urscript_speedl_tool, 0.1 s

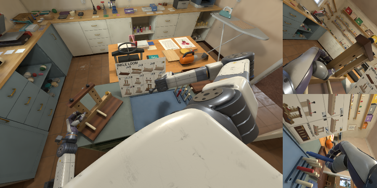R 227 547 485, 72 67 17, -16 -8 98, 10, tips 15 35 124, 22 60 125, 4 59 125, -13 54 122, -28 56 109. L -402 610 265, 48 9 87, 87 1 -49, 16, tips 16 -31 124, 20 -61 126, 5 -62 125, -12 -62 121, -27 -59 108. Base. Camera 1609, 0 82 57, 100 0 0

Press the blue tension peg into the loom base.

speedl(in_tool([0.252, -0.072, -0.088, 0.51, 0.91, 0.43]), a=5) # right
rq_move(255) # right
set_thumb([0.000, 0.000, 0.000]) # right
set_index([0.000, 0.000, 0.000]) # right
set_middle([0.000, 0.000, 0.000]) # right
set_ring([0.000, 0.000, 0.000]) # right
set_little([0.000, 0.000, 0.000]) # right
speedl(in_tool([0.000, 0.000, 0.000, 0.00, 0.00, 0.00]), a=5) # left
rq_move(252) # left
set_thumb([0.000, 0.000, 0.000]) # left
set_index([0.000, 0.000, 0.000]) # left
set_middle([0.000, 0.000, 0.000]) # left
set_ring([0.000, 0.000, 0.000]) # left
set_little([0.000, 0.000, 0.000]) # left
set_base([0.000, 0.000, 0.00])
